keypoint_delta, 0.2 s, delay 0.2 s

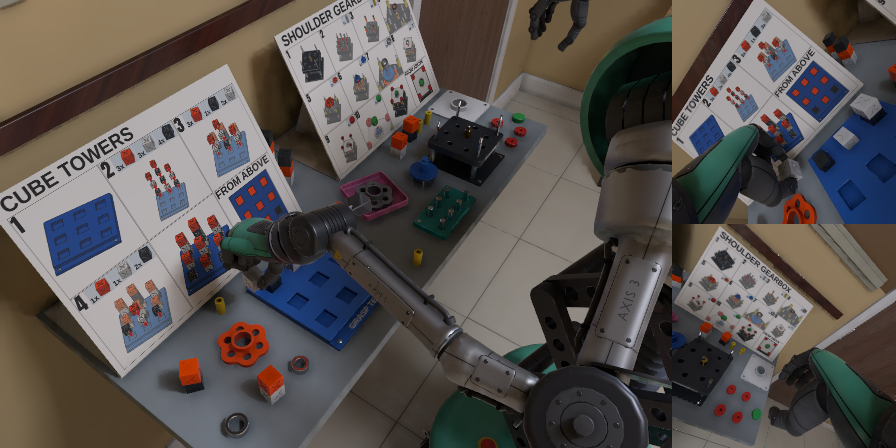R 415 485 987, -7 100 7, -74 -10 66, 40, tips 15 19 124, 21 74 125, 4 74 125, -12 75 122, -27 77 109. L -118 635 524, -22 98 -2, 71 15 -68, 11, tips 15 -27 124, 16 -61 126, 7 -44 64, -9 -41 57, -21 -41 52. Camera 1519, 1 71 70, 100 -1 0

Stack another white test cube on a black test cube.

R500500500503500498497499504t500500500i500500500m500500500r500500500l500500500 L518518538494498503506501484t502485496i501515495m500499499r499497498l500500500
